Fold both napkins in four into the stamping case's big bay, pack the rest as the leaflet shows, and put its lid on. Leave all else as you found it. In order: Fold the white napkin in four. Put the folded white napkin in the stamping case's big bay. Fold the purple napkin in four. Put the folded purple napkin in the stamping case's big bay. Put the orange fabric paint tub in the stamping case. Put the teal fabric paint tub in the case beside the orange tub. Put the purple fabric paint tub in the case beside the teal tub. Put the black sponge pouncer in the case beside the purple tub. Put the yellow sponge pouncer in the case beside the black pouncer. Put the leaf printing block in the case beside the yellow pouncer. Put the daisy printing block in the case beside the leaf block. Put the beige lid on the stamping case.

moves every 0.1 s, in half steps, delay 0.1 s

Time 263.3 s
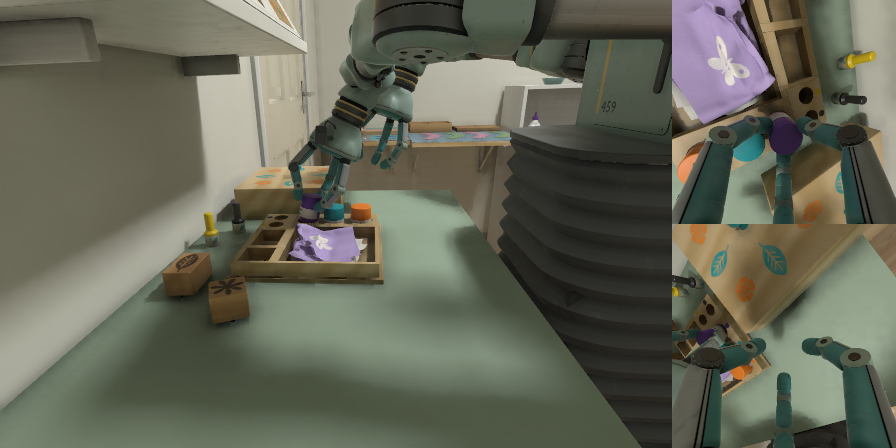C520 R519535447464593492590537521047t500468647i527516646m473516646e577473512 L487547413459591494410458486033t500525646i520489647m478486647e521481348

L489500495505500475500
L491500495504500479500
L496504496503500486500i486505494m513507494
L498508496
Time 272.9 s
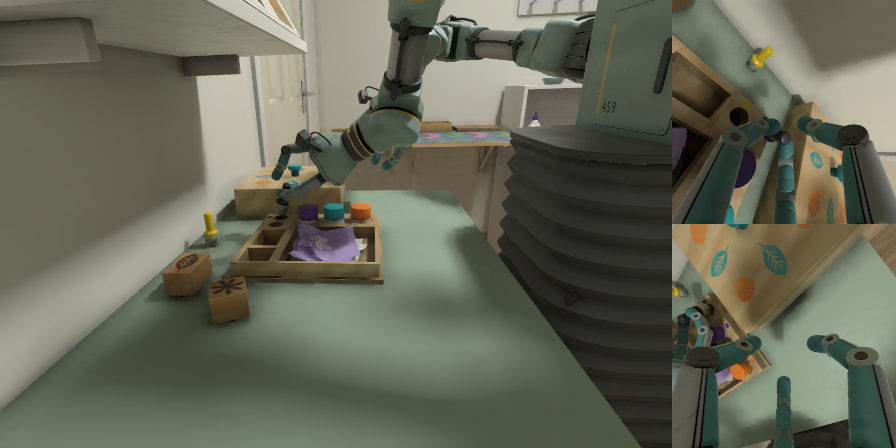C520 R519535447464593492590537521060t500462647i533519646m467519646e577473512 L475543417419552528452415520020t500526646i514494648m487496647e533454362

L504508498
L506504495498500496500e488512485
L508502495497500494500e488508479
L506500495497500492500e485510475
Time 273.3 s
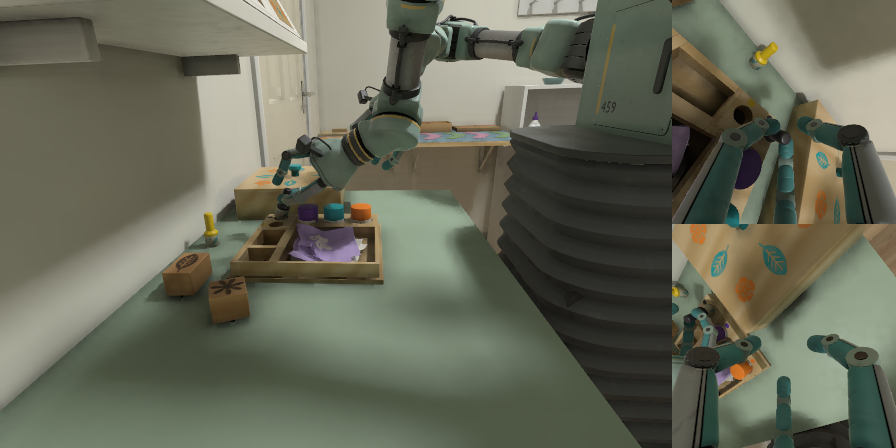C520 R519535447464593492590537521060t500462647i533519646m467519646e577473512 L475545417420553527451416522020t500526646i514494648m487496647e532455361

L500498498497500490500e488508477
L494496499494500485500e485508471
L490496501492500479500e485508467
L486494501491500473500e485510467
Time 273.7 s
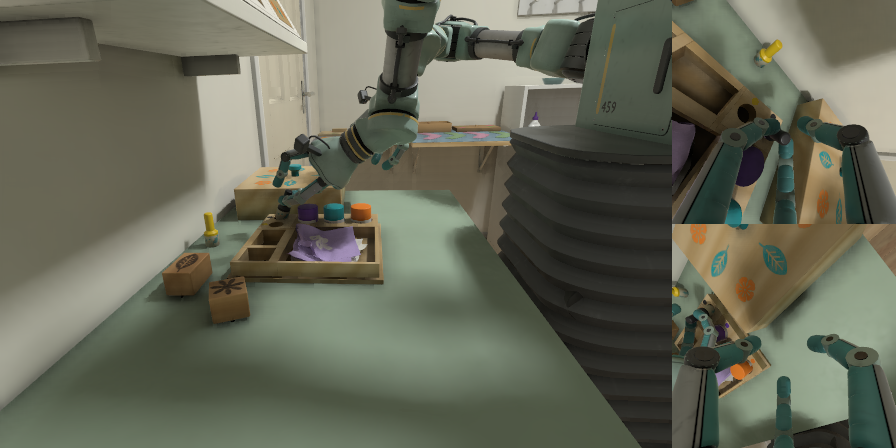C520 R519535447464593492590537521060t500462647i533519646m467519646e577473512 L475545417424559526446419524020t500526646i514494648m487496647e530456357

L486494503491500471500e485514471
L486494505491500471500e486518477
L488494505491502471500e486522481
L490496503491502475500e487524487
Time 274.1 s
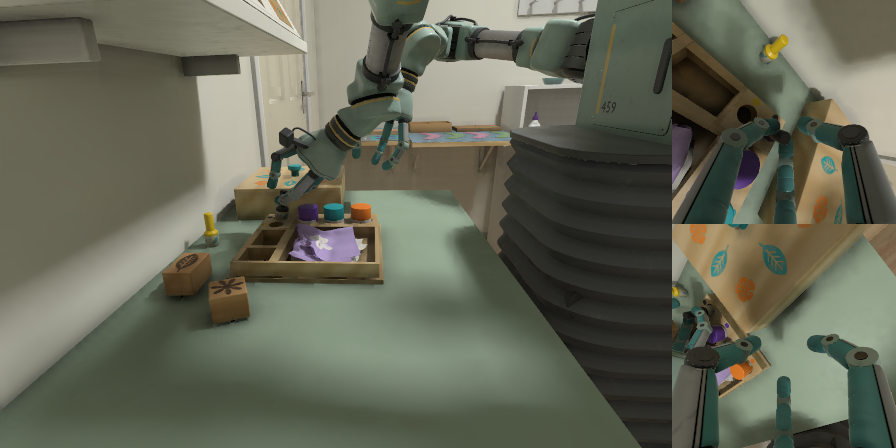C520 R519535447464593492590537521060t500462647i533519646m467519646e577473512 L472546418434572522434430528020t500526646i514494648m487496647e528458353

L492498503494502481500e489524491
L498504502e489526495
L500508500e489528495
L500512498e489530495
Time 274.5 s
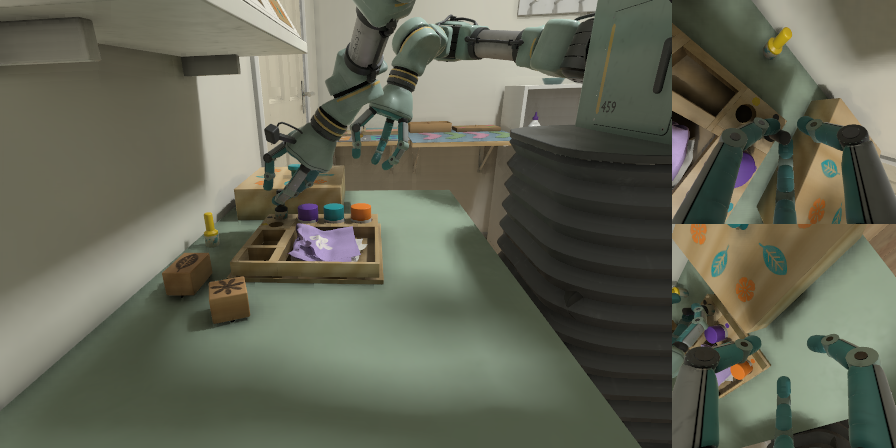C520 R519535447464593492590537521060t500462647i533519646m467519646e577473512 L471546418442579520427439531020t500526646i514494648m487496647e526461351

L500514498e487536495
L502514498e487536495
L502512498e489532493
hold
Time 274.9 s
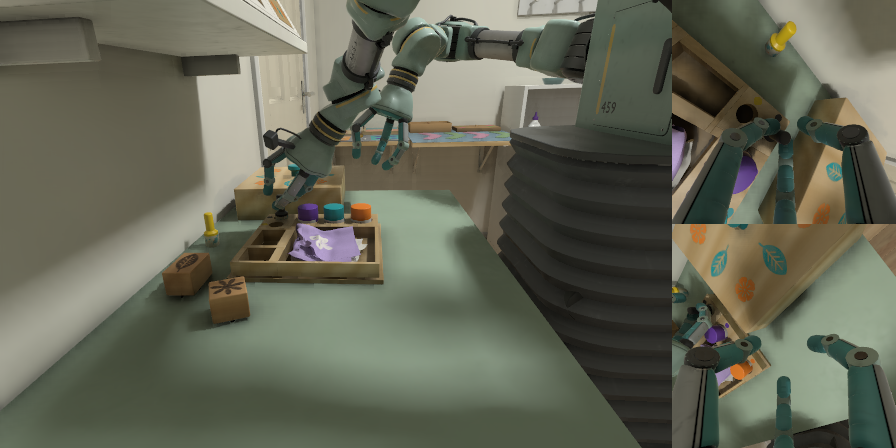C520 R519535447464593492590537521060t500462647i533519646m467519646e577473512 L471549418442579519427439531020t500526646i514494648m487496647e525465349

hold
hold
hold
hold
Li494501498m506500498
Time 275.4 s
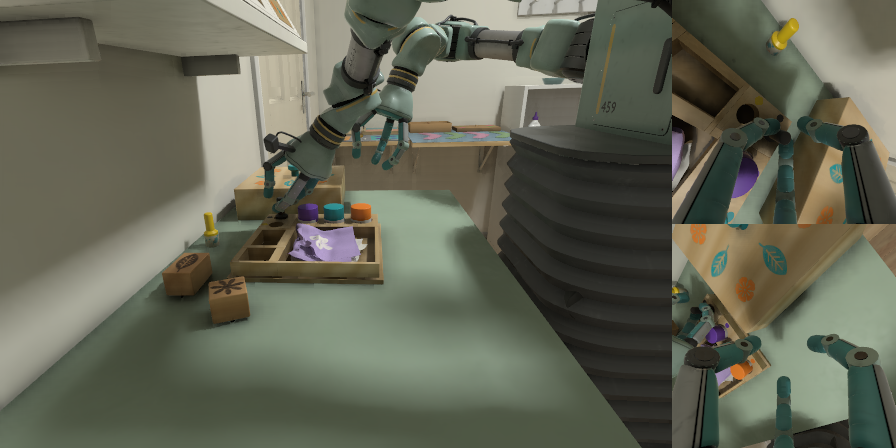C520 R519535447464593492590537521060t500462647i533519646m467519646e577473512 L471550418442579519427439531020t500526646i514494648m487496647e524466349

Li498500499m502500499
Lt500501500i501500500m499500500
Lt500503500i502499500m498499500
Lt500501500
Lt500498500
Lt500495500i500499500m500499500
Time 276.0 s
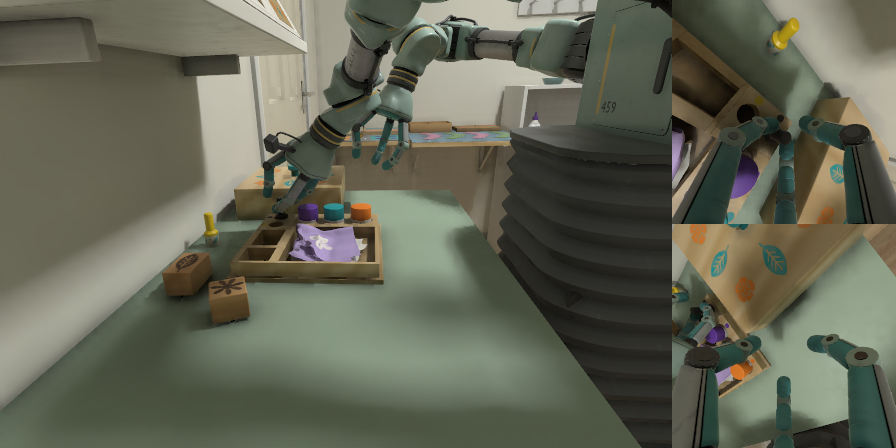C520 R519535447464593492590537521060t500462647i533519646m467519646e577473512 L471550418442579519427439531024t500527646i516494648m485495647e524466349

L504492498t500494500i504496499m496496499
L504484498t500496500i504496499m495495499
L506468497m496495500
L507452493i501498499m498497500
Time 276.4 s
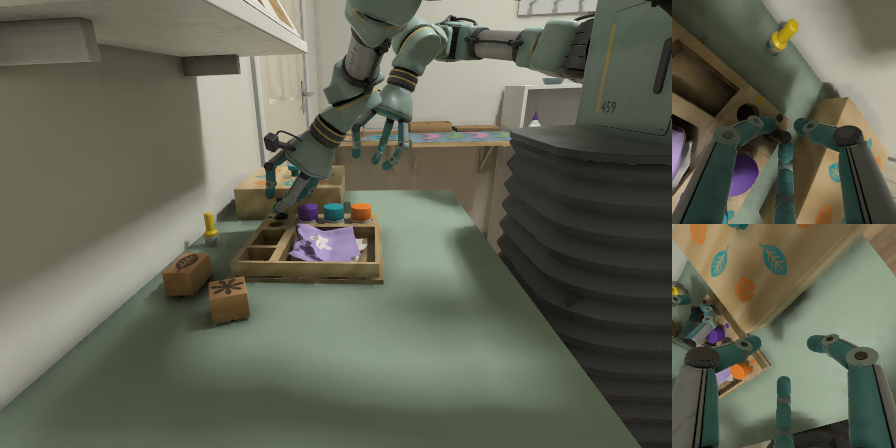C520 R519535447464593492590537521060t500462647i533519646m467519646e577473512 L471548418442579519427439531026t500521646i519490647m482491647e525465349

L502438482502498502500
L489434469506498503500
L457452450509498509500
L425480437511498513500
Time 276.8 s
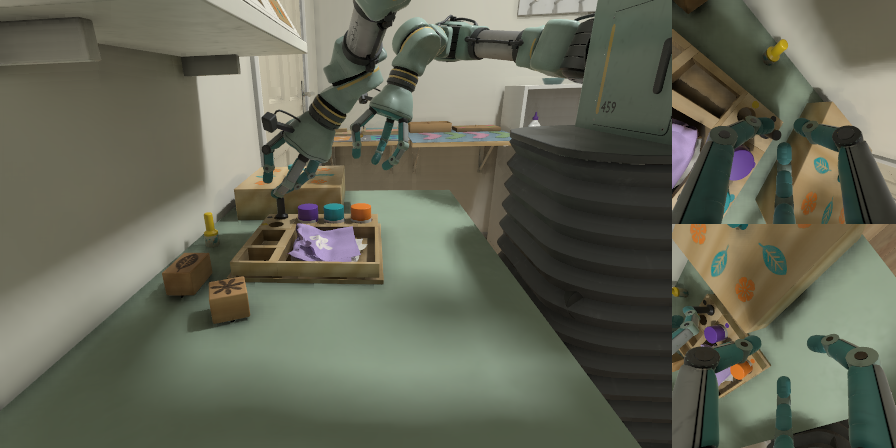C520 R519535447464593492590537521060t500462647i533519646m467519646e577473512 L470539415440577521428437529027t500521646i519489646m481490647e525459343

L400508432512500517500
L393526435510500519500e477562454
L408530445506502517500e483558468
L432526461503502514500
